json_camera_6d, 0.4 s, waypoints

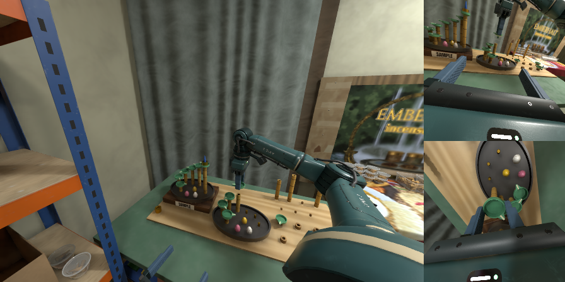R 119 181 603, 0 95 31, -46 27 -85, 43. L -70 321 368, 54 -33 78, 84 16 -51, 110. Base. Head -38 18. Camera 530, 0 -95 -31
{"right": {"position": [0.119, 0.181, 0.603], "rotation": [0.889, 0.140, -0.436, -0.458, 0.272, -0.847], "gripper": 0.043}, "left": {"position": [-0.070, 0.321, 0.368], "rotation": [-0.040, -0.932, -0.361, 0.844, 0.162, -0.512], "gripper": 0.110}, "base": [0.000, 0.000, 0.000], "head": [-0.662, 0.313]}

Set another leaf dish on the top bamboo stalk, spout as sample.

{"right": {"position": [0.117, 0.195, 0.608], "rotation": [0.882, 0.148, -0.448, -0.472, 0.277, -0.837], "gripper": 0.040}, "left": {"position": [-0.070, 0.321, 0.368], "rotation": [-0.040, -0.932, -0.361, 0.843, 0.162, -0.512], "gripper": 0.110}, "base": [0.000, 0.000, 0.000], "head": [-0.661, 0.313]}
